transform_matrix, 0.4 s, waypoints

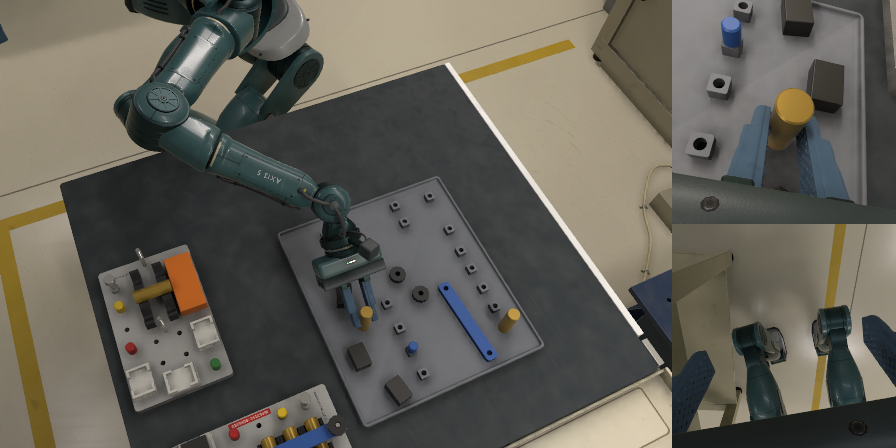R 416 -29 228, 0 0 -100, 0 -100 0, 110. L 192 787 38, 21 74 -64, 96 -27 0, 21. Base. Camera 516 1039 1034, -35 -37 -86, -77 63 4
right matrix: 1.000 0.000 0.000 0.416 0.000 -1.000 0.000 -0.029 0.000 0.000 -1.000 0.228; gripper: 0.110
left matrix: 0.175 0.963 0.206 0.192 0.620 -0.270 0.737 0.787 0.765 -0.001 -0.644 0.038; gripper: 0.021
base: 0.000 0.000 0.000

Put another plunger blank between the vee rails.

left matrix: 0.167 0.965 0.201 0.194 0.628 -0.261 0.733 0.776 0.760 0.004 -0.650 0.075; gripper: 0.000
